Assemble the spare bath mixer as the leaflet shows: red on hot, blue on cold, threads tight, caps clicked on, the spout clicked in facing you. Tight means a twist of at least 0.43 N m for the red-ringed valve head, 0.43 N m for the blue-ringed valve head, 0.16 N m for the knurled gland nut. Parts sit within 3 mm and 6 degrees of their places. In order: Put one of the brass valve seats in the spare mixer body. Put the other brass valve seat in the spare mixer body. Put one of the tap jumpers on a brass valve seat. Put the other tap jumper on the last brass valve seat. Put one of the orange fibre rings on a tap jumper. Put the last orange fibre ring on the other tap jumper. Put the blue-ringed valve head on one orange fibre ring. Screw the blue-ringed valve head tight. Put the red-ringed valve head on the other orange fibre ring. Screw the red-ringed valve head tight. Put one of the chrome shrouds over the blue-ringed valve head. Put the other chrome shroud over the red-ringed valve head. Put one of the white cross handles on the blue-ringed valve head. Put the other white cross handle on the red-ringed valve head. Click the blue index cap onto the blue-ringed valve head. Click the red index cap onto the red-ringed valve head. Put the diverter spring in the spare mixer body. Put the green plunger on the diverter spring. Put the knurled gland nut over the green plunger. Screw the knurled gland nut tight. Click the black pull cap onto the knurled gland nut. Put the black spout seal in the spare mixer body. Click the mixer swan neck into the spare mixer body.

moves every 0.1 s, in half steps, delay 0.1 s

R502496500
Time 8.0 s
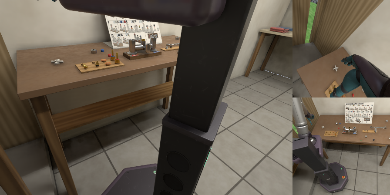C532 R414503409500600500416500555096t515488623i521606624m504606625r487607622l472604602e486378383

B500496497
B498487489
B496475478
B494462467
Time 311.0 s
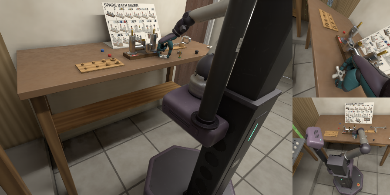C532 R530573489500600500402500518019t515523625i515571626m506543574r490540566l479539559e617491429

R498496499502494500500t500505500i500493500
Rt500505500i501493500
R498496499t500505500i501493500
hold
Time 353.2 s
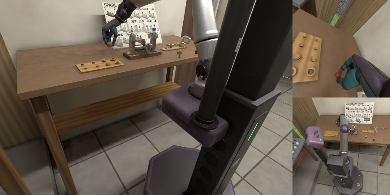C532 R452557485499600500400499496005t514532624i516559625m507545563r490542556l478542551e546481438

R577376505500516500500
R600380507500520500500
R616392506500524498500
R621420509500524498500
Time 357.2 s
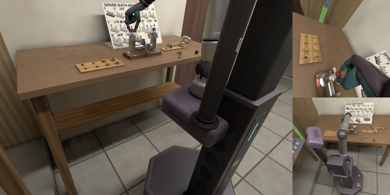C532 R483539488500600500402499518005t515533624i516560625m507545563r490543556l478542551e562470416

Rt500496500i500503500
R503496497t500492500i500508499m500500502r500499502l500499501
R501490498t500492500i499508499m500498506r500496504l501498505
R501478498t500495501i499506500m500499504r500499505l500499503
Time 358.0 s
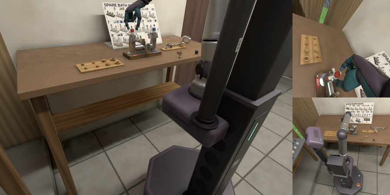C532 R483534488500600500402500519018t515524625i515570626m506544570r490541561l478540557e562470415

R599450582500520500500m500500502r500500502l501500501
R622480601500524500500m500500502l501500501
R630506607500526500500m500500502r500499501
R632528609500526500500r500499501
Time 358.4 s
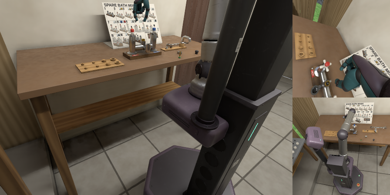C532 R496526499500600500404500528017t515524624i515570625m506544573r490541565l479539559e563470416

R631546605500526500500
R627560604500526500500
R624572600502526500500r500500501
R617584596502524500500
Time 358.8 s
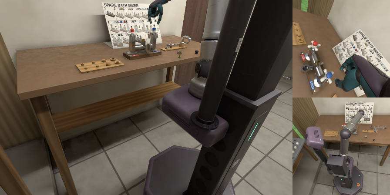C532 R517532517500600500409500541017t515524624i515570625m506544574r490540566l479539559e565472424

R606596586502522500500
R589600572500518500500
R568598554500514500500
R543584533500510500500
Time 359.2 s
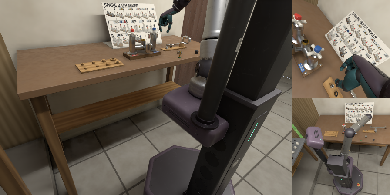C532 R534546531500600500415500552017t515524624i515570625m506544574r490540566l479539559e569476434

R524566517
R512540507
hold
hold
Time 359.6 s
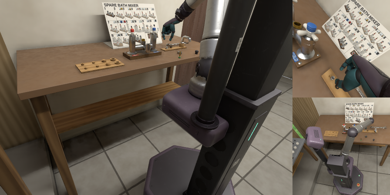C532 R539558536500600500417500556017t515524624i515570625m506544574r490540566l479539559e571479440

hold
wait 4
R499498496
hold
hold
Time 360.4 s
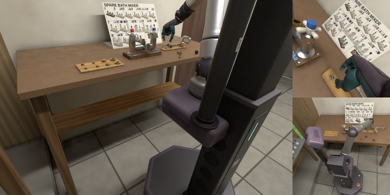C532 R539560536500600500417500556017t515524624i515570625m506544574r490540566l479539559e571479440

R500496498
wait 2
R502512500t500504499i500496499
R504530499t501514497i502486497m500500498r500500498l500500498
R506546499t500507499i501494499m499500500r500500499l500499500
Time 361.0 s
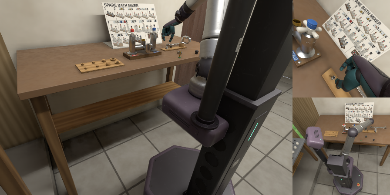C532 R539560536500600500417500556014t515526624i515568625m506544574r490540566l479539559e571479440

R505548497t501516496i502485496m500500498r500500497l500500498
R503542497t499493502i498507502m500500502r500500501l500500501
R501530498
R501516498502500500500i498511503m500500502
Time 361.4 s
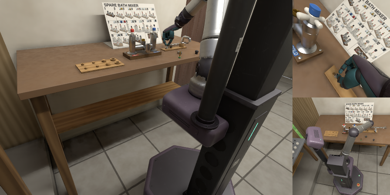C532 R540569536500600500417500556007t515531624i515563625m506544574r490540565l478539559e572481443

R501508498
hold
hold
hold
Rt500507500i500494500
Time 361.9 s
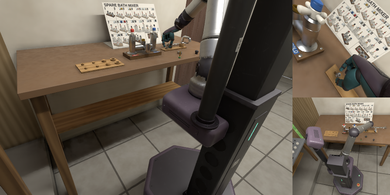C532 R540570536500600500417500556013t515527625i515567626m506544575r490540566l478539559e572481443

hold
Ri501493500
Rt500505500i501493500
Rt500505500i501493500
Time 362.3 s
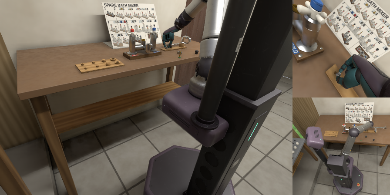C532 R540570536500600500417500556004t515533625i515561626m506544574r490540566l478539559e572481443

Rt500502499i500496499
Rt501507497i501493497m500500498r500500498l501500499
Rt501508497i501492497m500500497r500500497l501500497
Rt501510497i501491497m500500497
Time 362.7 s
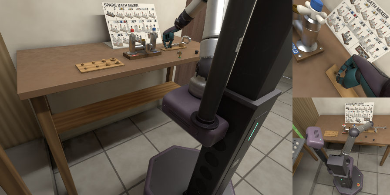C532 R540570536500600500417500556002t515534624i516558626m506544574r490540565l479539559e572481443

Rt501508498i501493498m500500497r500500497
Rt501506499i501495499m500500497r500500497l500500498
Rm500500497l500501498
R500494498m500500497r500501498
R500488498
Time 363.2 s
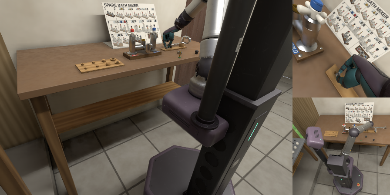C532 R540570536500600500417500556002t515534624i516558626m506544569r490540561l479539555e572481443

R500476498
R499462496
R497446495
R493430489500498500500
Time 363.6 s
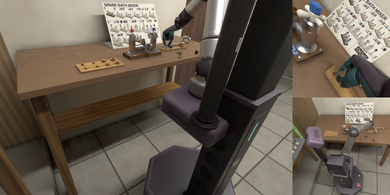C532 R540567536500600501417500556001t515534625i516559626m506544567r490541560l479540555e572480442

R487416487500496500500
R476404477500492500500
R466394467500490500500
R450386452500486500500
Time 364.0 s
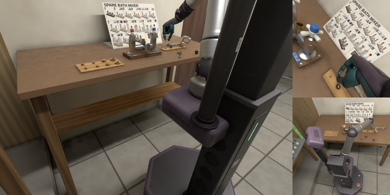C532 R538556534500600501416500554001t515534625i516559626m506544567r490541560l479540555e570478438

R434382437500482500500
R416388423500476500500
R403400412500472500500
R392422400498470500500
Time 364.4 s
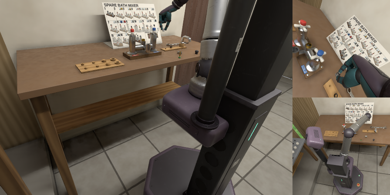C532 R529538526500600501411499546001t515534625i516559626m506544567r490541560l479540555e568474429

R385446393498468500500
R382488392498468500500
R390526398500468500500
R413562418500474500500
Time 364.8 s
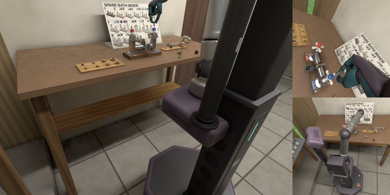C532 R511529510500600500405500531001t515534625i516559626m506544567r490541560l479540555e565471421

R439582442500482500500
R466580467
R484568483
R496542493
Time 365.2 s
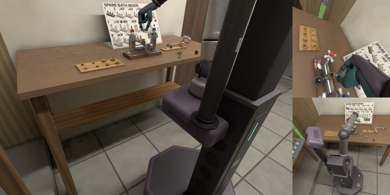C532 R499540499500600500402500519001t515534625i516559626m506544567r490541560l479540555e564471419

hold
R501506498
hold
hold
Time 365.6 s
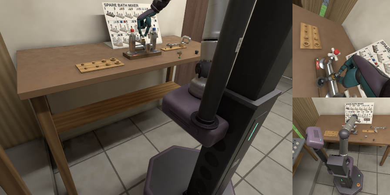C532 R498546498500600500402500519001t515534625i516559626m506544567r490541560l479540555e564471420

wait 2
R504498499
R504500501
R504502501
R504504501
R502506500
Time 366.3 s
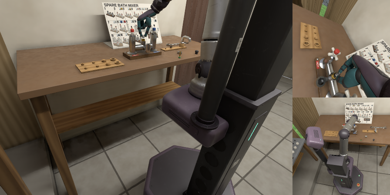C532 R498546499500600500402500519001t515534625i516559626m506544567r490541560l479540555e564471420

R502508500
R501508498
R501508498
R501508498
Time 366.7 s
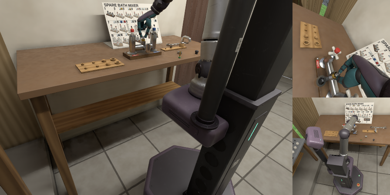C532 R498548499500600500402500519001t515534625i516559626m506544567r490541560l479540555e564471421

R502506500
R502506500
hold
hold
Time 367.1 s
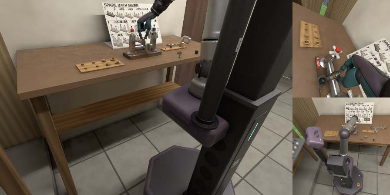C532 R498549499500600500402500519001t515535625i516559626m506544567r490541560l479540555e564471421

hold
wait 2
Rt501503499i500497499
Rt500499500i500499500
R502496500t500498500i500502500
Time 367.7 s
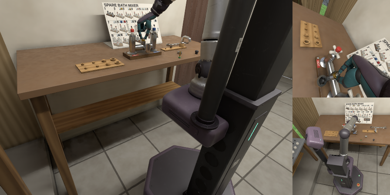C532 R498550499500600500402500519002t515534625i516559626m506544567r490541560l479540555e564471421

R502494500t500496500i500504500
R506480499t500494500i499508499m500500502r500500502l500500501
R512464497t500496500r500499503l500500502
R540446495t500499500i499503500m500500502r500498503
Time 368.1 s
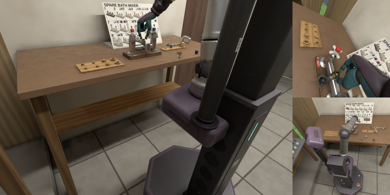C532 R499549499500600500402500519008t515530625i516562626m506544568r490541560l479540555e564471421

R574436491i500499500m500500502r500499503l500500502
R617444489m500500502l500500502
R646460484m500500502r500500502
R667486484m500500502r500500502
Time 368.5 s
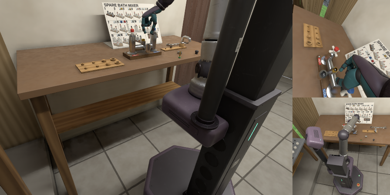C532 R508541498500600501402500519010t515529625i515565626m507544571r490540564l478540557e566470415

R674506482m500500502l500499501
R673530482m500500502l501499502
R666548482m500500502
R642564485
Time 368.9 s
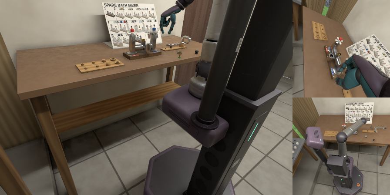C532 R534541495500600501402500519010t515529625i515565626m507544573r490540566l479539559e568469408

R612572488
R574570491
R544558494
R519538495
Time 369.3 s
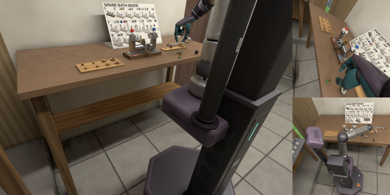C532 R554552494500600500402499519010t515529625i515565626m507544574r490540566l479539560e570469411

hold
hold
hold
hold
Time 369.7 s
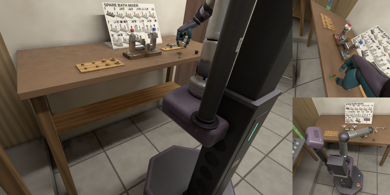C532 R556557493500600500402500519010t515529625i515565626m507544574r490540566l479539560e571469412

R498504500t500502500i500498500
R496514501t500501500i500499500
R495530503
R494540501
R496544501
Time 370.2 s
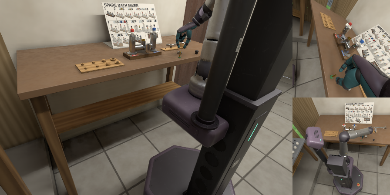C532 R556560494500600500402500519008t515530625i515564626m507544574r490540566l479539560e571470415

R498542500
R500532500
R500522498
R500512498
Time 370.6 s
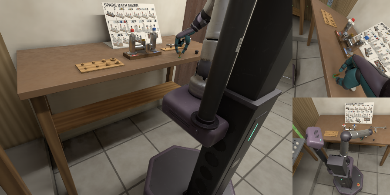C532 R555567494500600500402500519008t515530625i515564626m507544574r490540566l479539560e572470417

hold
hold
hold
hold
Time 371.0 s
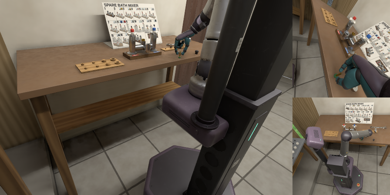C532 R555569494500600500402500519008t515530625i515564626m507544574r490540566l479539560e572471418

Rt500506500i500494500
hold
Rt500506500i501494500
Rt500505500i501494500
Rt500505500i501494500
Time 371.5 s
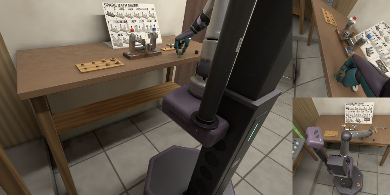C532 R555569494500600500402500519000t515536625i516558626m507544574r490540566l479539560e572471418

Rt500505500i501494500
Rt500504498i500496498l500500499
Rt501508497i501492497m500500497r500501498l500500498
Rt501509496i501493497r500500497l500500497
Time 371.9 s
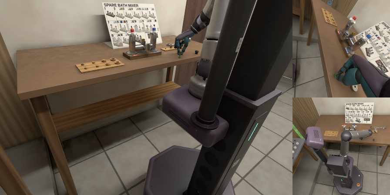C532 R555569494500600500402500519000t515537625i516553626m507544574r490540566l479539559e572471418

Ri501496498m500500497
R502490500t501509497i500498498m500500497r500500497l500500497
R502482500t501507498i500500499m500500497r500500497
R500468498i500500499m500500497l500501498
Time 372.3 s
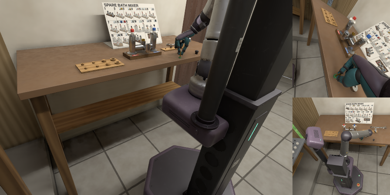C532 R555569494500600500402500519000t515536625i517551625m507544570r491540562l479539556e572471418

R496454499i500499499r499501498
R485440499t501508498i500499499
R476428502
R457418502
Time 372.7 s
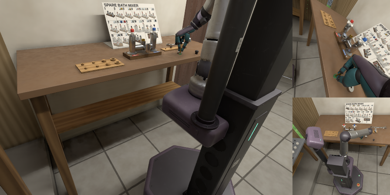C532 R554562494500600500402500519000t515538624i517550625m507544568r490541560l479540555e571470416

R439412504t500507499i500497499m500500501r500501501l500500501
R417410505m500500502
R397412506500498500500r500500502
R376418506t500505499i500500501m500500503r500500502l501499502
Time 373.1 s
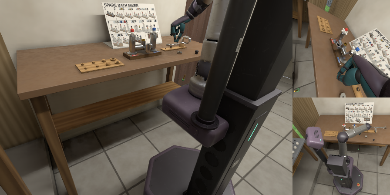C532 R542548495500600500402500519000t515539625i517550625m507544569r490541561l478540555e568469410

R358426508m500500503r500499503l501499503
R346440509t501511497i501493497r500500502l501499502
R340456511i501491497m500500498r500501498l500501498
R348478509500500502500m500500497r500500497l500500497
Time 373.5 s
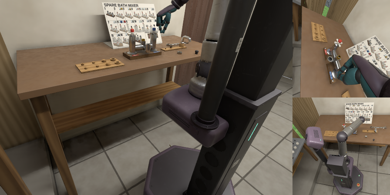C532 R522539496501600500402501518000t515542625i516552626m507544572r490540564l479539558e567469410

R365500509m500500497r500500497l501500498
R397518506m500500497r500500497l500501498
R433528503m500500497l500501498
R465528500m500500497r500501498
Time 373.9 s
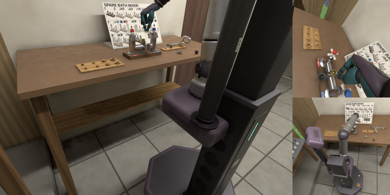C532 R501539498501600500402501518000t514542625i516552626m507544568r490541560l479540554e564470417

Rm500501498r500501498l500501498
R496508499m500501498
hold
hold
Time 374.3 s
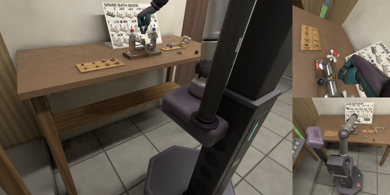C532 R498542498500600500402500518000t514542625i516552626m507545565r490542558l478541552e564471419

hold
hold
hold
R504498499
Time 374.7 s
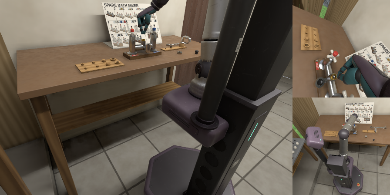C532 R498543498500600500402500518000t514542625i516552626m507545564r490542558l478542552e564471419

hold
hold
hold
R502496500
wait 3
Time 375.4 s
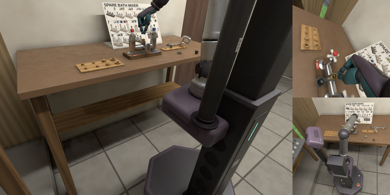C532 R498543498500600500402500518000t514542625i516552626m507545564r490542558l478542552e564471419

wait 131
R512486499500502500500
R526474498500508500500t501504498i501496498m500499502r500500501l501499501
R559464497500518500500t501493500i500506500m500499506r500500504l500499501
R589462494500528500500t501485500i499514500m500498508r500497505l500499504
R626466493500540500500t500485500i498515500m500499507r500499507l500499503
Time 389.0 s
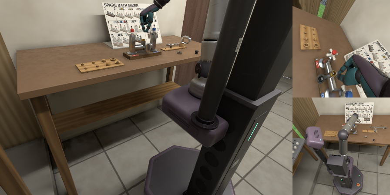C532 R505538498500600500403500525000t515536624i516557626m507543570r490541561l478540554e565469414

R650472494500548500500m499500505
R667478492500554500500m499501502l500500502
R672484491498556500500i500501500r500500501
R674490490498556500500
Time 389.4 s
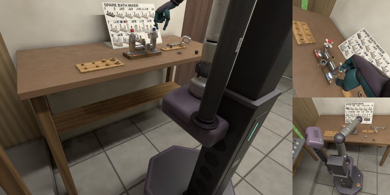C532 R526535497500600501412499548014t515526624i515568626m506543574r490541566l478540557e566468403

R675494492500556500500l500500502
R675498492500556500500
R677502492500556498500l501499502
R677504492500556498500
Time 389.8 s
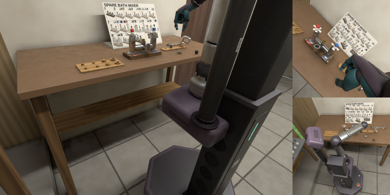C532 R557535496499600500434499575014t515526624i515568626m506544574r490540566l478540559e565468392

R675508492500556498500
R672514491500556500500
R667520492500554500500
R650524492500548500500
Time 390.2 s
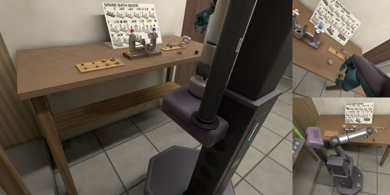C532 R585538495499600500459499591014t515526624i515568626m506544574r490540566l479539560e565468392

R630526492500542498500
R595528494500530498500
R563528496500520498500
R534520498500512498500
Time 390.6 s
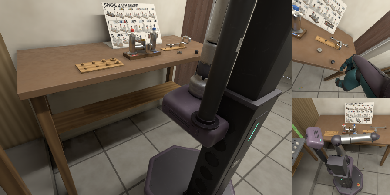C532 R602543494499600500477499597014t515526624i515568626m506544574r490540566l479539560e566468396

hold
hold
hold
hold
hold
